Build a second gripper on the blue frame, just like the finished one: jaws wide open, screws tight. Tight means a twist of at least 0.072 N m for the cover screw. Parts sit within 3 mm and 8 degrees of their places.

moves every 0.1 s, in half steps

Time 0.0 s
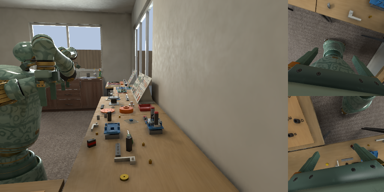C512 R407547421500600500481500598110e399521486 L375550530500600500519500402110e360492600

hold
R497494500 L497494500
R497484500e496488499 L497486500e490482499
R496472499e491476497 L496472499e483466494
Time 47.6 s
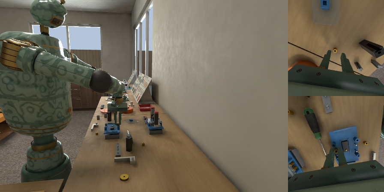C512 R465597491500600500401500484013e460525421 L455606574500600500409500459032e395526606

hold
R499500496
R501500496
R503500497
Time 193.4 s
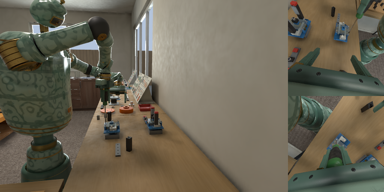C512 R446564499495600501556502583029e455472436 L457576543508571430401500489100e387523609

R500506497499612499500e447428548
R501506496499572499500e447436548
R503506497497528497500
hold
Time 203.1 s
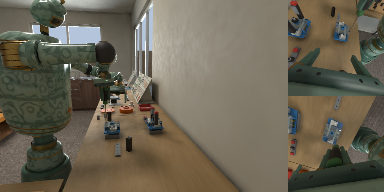C512 R447562498503600497427500431029e463497430 L457576543508571430401500489100e388523609

R499498501500382500500e501550490
R499498501500382500500
R499500501501380499500
R500500500501380499500
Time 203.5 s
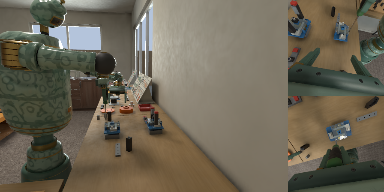C512 R446562498504600502518501402029e463508428 L457576543508571430401500489100e388522609

R499500499500382500500e494552492
R499500499500382500500
R499500499500382500500
R497500500500380500500e489550500
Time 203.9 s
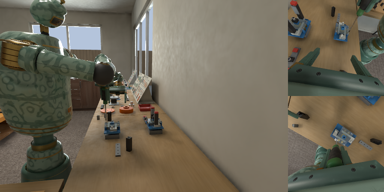C512 R447562498502600504587501451029e461518426 L457576543508571430401500489100e388523609

R499500501500380500500
R500500500501382499500
R500500500501382499500e483542509
R499502499500388500500
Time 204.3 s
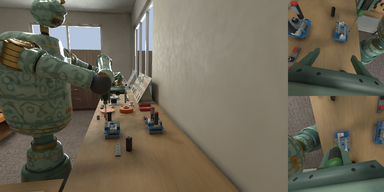C512 R447562498498600505593500536029e458528427 L457576543508571430401500489100e388523609

R500502500499430499500
R499500501499474499500
R499498501500496500500
hold
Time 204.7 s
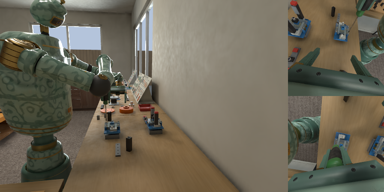C512 R447563498497600504584500555029e457530429 L457576543508571430401500489100e388523609

hold
R499502499
R497504500501502501500
R497510500
